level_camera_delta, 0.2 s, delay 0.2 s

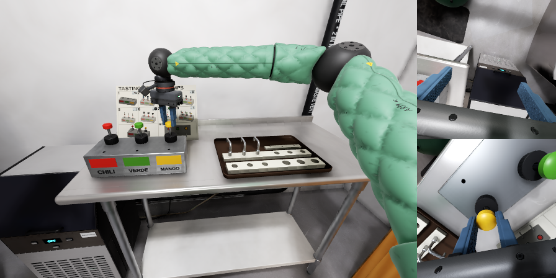R -151 234 588, 0 100 0, -91 0 42, 30. L -552 143 277, 0 100 0, -99 0 -10, 110. Base. Head -6 27. Camera 1344, 0 46 89, 100 0 0

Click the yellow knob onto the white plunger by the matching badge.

R500502500500500500510 L500500500 B500500500 E501500
